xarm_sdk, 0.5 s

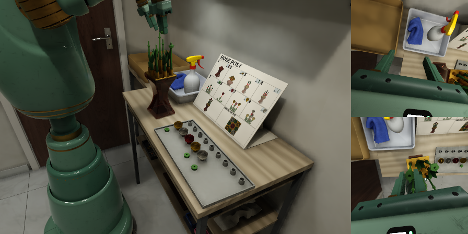R 489 7 1192, 16 1 -99, 8 -100 0, 21. L 566 261 1162, 38 -4 -93, -12 -99 0, 70. Base. Camera -7 -906 1393, 45 72 -53, 85 -52 1
right.set_servo_cartesian([488.8, 6.8, 1191.7, 179.9, -9.2, 4.7])
right.set_gripper_position(162)
left.set_servo_cartesian([565.9, 261.1, 1161.8, -180.0, -22.3, -6.8])
left.set_gripper_position(543)
base.move(0.0, 0.0, 0.0)

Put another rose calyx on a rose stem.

right.set_servo_cartesian([486.7, 7.8, 1167.2, 179.9, -9.3, 4.7])
right.set_gripper_position(4)
left.set_servo_cartesian([565.7, 261.5, 1161.7, -180.0, -22.3, -6.8])
